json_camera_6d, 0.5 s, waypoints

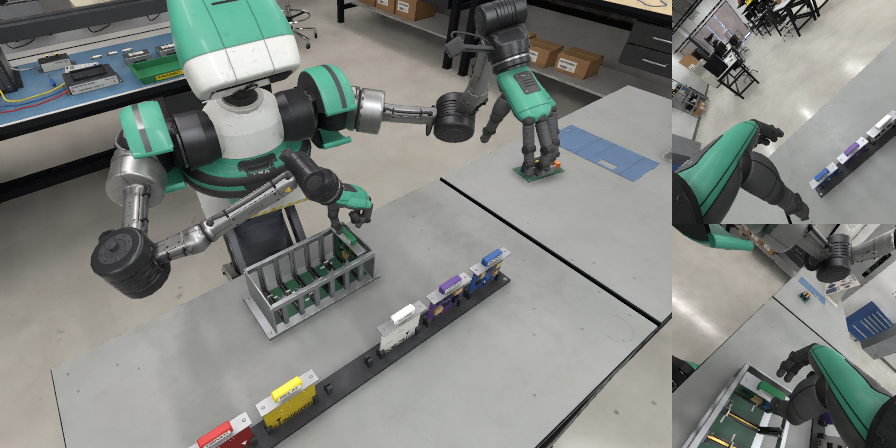R 27 2 918, 2 74 68, 82 -40 41, 30, tips 15 24 124, 24 69 126, 7 69 125, -10 41 66, -21 39 60. L 302 -125 728, 2 73 68, -43 -60 67, 96, tips 15 12 123, 21 -106 124, 4 -106 125, -13 -107 122, -28 -104 102. Camera 773, -2 -74 -68
{"right": {"position": [0.027, 0.002, 0.918], "rotation": [-0.570, -0.548, 0.612, 0.821, -0.400, 0.407], "gripper": 0.030, "thumb": [0.015, 0.024, 0.124], "index": [0.024, 0.069, 0.126], "middle": [0.007, 0.069, 0.125], "ring": [-0.010, 0.041, 0.066], "little": [-0.021, 0.039, 0.060]}, "left": {"position": [0.302, -0.125, 0.728], "rotation": [-0.901, 0.308, -0.304, -0.433, -0.604, 0.669], "gripper": 0.096, "thumb": [0.015, 0.012, 0.123], "index": [0.021, -0.106, 0.124], "middle": [0.004, -0.106, 0.125], "ring": [-0.013, -0.107, 0.122], "little": [-0.028, -0.104, 0.102]}}

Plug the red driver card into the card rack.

{"right": {"position": [0.014, 0.003, 0.883], "rotation": [-0.498, -0.579, 0.645, 0.867, -0.352, 0.353], "gripper": 0.030, "thumb": [0.015, 0.025, 0.124], "index": [0.024, 0.069, 0.125], "middle": [0.007, 0.069, 0.125], "ring": [-0.010, 0.041, 0.066], "little": [-0.021, 0.039, 0.059]}, "left": {"position": [0.302, -0.125, 0.728], "rotation": [-0.901, 0.308, -0.304, -0.433, -0.604, 0.669], "gripper": 0.096, "thumb": [0.015, 0.012, 0.123], "index": [0.021, -0.106, 0.124], "middle": [0.004, -0.106, 0.125], "ring": [-0.013, -0.107, 0.122], "little": [-0.028, -0.104, 0.102]}}
